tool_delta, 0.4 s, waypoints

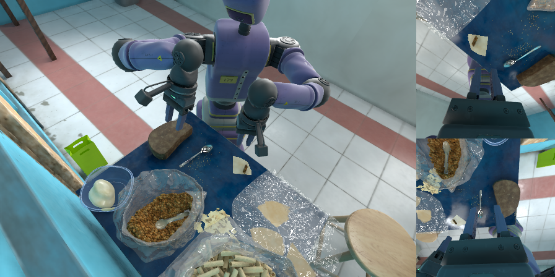R -53 429 358, -19 96 -20, -74 0 67, 30. L 144 488 347, -1 100 -3, -100 -1 5, 16. Camera 632, 7 81 58, 100 -8 0

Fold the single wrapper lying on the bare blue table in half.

R473500590500500500500 L497499594500500500500
